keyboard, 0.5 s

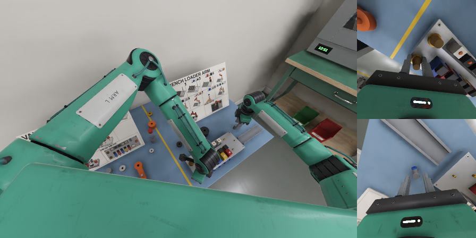R 361 660 445, 0 100 0, -20 0 -98, 36. L 100 672 159, -1 100 0, 51 0 86, 27. Base. Camera 715, 0 81 59, 100 0 0

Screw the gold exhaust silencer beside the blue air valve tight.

L> d1 s1 q29 z11
